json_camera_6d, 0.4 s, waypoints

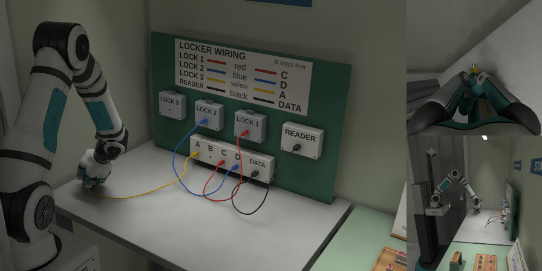R -390 140 1516, -53 50 68, 57 81 -15, 9, tips 0 20 121, -21 6 83, 6 14 144, -2 1 136, 11 14 100. Base. Camera 788, 1 -91 -41
{"arm": {"position": [-0.390, 0.140, 1.516], "rotation": [0.623, -0.312, 0.717, 0.573, 0.806, -0.147], "gripper": 0.009, "thumb": [0.000, 0.020, 0.121], "index": [-0.021, 0.006, 0.083], "middle": [0.006, 0.014, 0.144], "ring": [-0.002, 0.001, 0.136], "little": [0.011, 0.014, 0.100]}, "base": [0.000, 0.000, 0.000]}

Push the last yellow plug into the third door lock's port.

{"arm": {"position": [-0.389, 0.126, 1.510], "rotation": [0.633, -0.315, 0.707, 0.568, 0.810, -0.148], "gripper": 0.011, "thumb": [0.000, 0.027, 0.108], "index": [-0.020, 0.006, 0.092], "middle": [-0.002, 0.004, 0.136], "ring": [0.001, 0.008, 0.139], "little": [0.017, 0.009, 0.095]}, "base": [0.000, 0.000, 0.000]}
